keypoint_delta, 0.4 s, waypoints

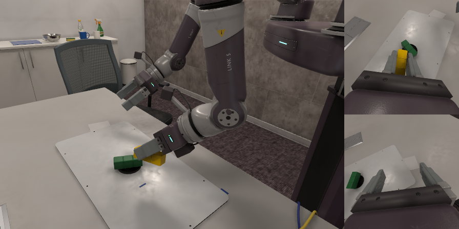R -157 294 705, -76 57 -30, -37 0 93, 94. L -56 310 435, -75 62 23, 44 22 87, 28. Camera 1132, 1 44 90, 100 -3 0

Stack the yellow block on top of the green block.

R500500500 L471502544473493427510508471
